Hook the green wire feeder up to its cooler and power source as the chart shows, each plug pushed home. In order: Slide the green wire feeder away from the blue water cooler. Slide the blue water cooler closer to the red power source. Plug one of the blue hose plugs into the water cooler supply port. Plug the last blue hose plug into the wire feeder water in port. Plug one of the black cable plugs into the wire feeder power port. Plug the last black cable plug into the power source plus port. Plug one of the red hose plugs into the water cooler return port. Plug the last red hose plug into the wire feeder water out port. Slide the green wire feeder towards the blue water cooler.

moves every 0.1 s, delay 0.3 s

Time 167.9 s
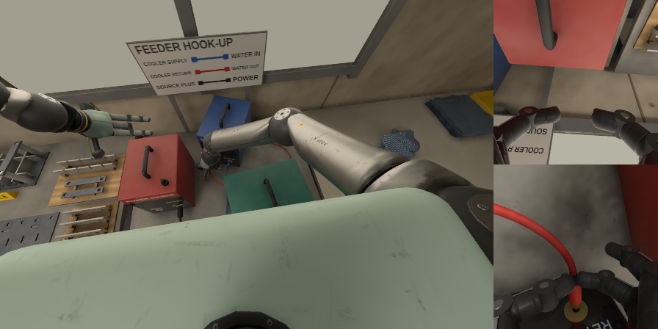C564 R452696347479595524406474520000t500490627i523540649m500508632r477543650e529584322 L391612341493587549401500486030t500525629i523397629m500477630r477398629e356544246

hold
R505499509501501500500
R502500500500500500500e497497500
R501501497
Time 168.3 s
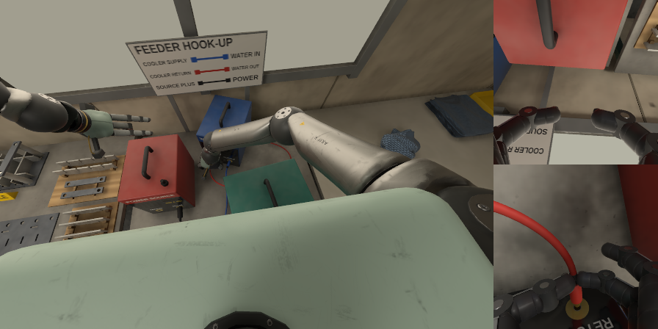C564 R452696348479595524406474520000t500490627i523537648m500508632r477539649e529584322 L391612341493587549401500486030t500525629i523397629m500477630r477398629e356544246

R500499496i500496498r500494498
R500497496503501499500
R500497496505502499500
R500498497504502499500r500498499
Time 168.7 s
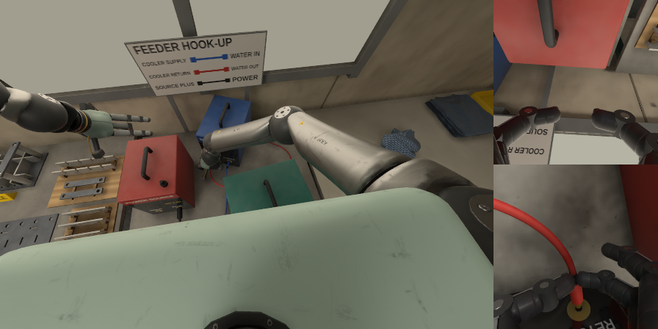C564 R452696346479595524406474520000t500490627i523537648m500508632r477539649e528583320 L391613340493587549401500486030t500525629i523397629m500477630r477398629e355544244

hold
hold
hold
hold
